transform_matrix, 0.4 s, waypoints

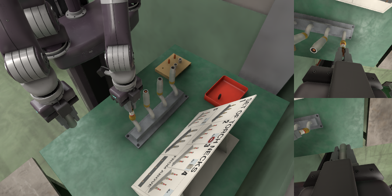R 337 -324 1103, 0 0 -100, 0 -100 0, 25. L 401 -145 1034, -1 1 -100, -1 -100 -1, 9. Base. Camera 714 -365 1581, -43 42 -80, 74 67 -5
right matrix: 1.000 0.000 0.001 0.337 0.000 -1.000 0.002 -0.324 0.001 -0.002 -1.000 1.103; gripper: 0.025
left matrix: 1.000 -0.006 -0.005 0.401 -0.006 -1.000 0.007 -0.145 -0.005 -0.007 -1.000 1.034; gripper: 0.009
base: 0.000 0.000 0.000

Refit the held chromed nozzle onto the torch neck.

right matrix: 1.000 0.000 -0.001 0.337 0.000 -1.000 0.001 -0.324 -0.001 -0.001 -1.000 1.103; gripper: 0.014
left matrix: 1.000 0.000 -0.001 0.401 0.000 -1.000 0.000 -0.146 -0.001 0.000 -1.000 1.028; gripper: 0.006
base: 0.001 -0.001 0.001
